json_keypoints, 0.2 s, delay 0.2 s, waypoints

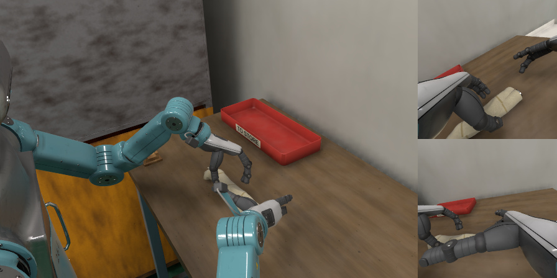R 541 -50 952, 0 80 -60, 99 -9 -12, 96, tips 81 -27 95, 27 143 97, 4 111 125. L 566 71 944, -7 -31 -95, -100 6 5, 58, tips 15 -10 124, 21 -83 125, 4 -83 126. Base. Camera 224 -611 1547, 33 78 -52, 89 -44 -9
{"right": {"points": [541.2, -146.4, 1023.9, 483.9, -44.8, 959.4, 598.5, -55.6, 944.9], "thumb": [80.6, -26.8, 95.3], "index": [26.8, 143.2, 97.4], "middle": [4.3, 111.1, 124.7]}, "left": {"points": [573.9, 108.2, 1057.6, 527.1, 73.1, 945.8, 604.8, 68.4, 941.9], "thumb": [15.1, -10.4, 124.2], "index": [21.0, -83.4, 125.3], "middle": [3.9, -83.1, 125.6]}, "base": [0.0, 0.0, 0.000]}

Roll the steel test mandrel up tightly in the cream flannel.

{"right": {"points": [513.2, -153.5, 993.5, 465.2, -33.0, 963.1, 576.7, -51.1, 936.7], "thumb": [94.5, -24.0, 82.8], "index": [26.7, 143.1, 97.5], "middle": [4.3, 111.1, 124.8]}, "left": {"points": [570.8, 59.5, 1045.5, 523.3, 22.6, 934.8, 599.9, 17.9, 930.2], "thumb": [15.3, -9.7, 124.3], "index": [21.4, -84.3, 124.9], "middle": [3.9, -83.0, 125.6]}, "base": [-0.3, 0.6, 0.000]}
